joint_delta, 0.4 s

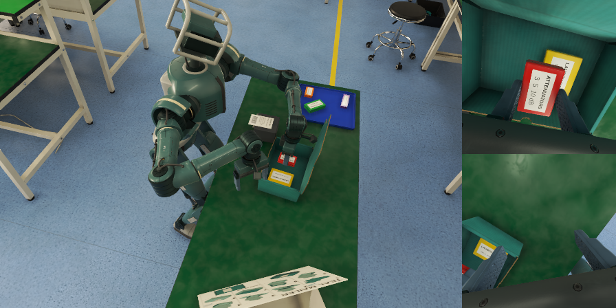R joints 105 65 -90 117 -82 96 -88, 406 -277 211, 9 0 -100, -64 -77 -6, 100. L joints 84 8 -82 79 83 -96 75, 477 -23 114, -1 1 -100, 8 -100 -1, 49. Torso joints 332. Base. Camera 623 -988 1215, -26 60 -76, 91 42 3

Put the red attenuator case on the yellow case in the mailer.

R500500500500500499500500 L501426500428489507498495 B500500500
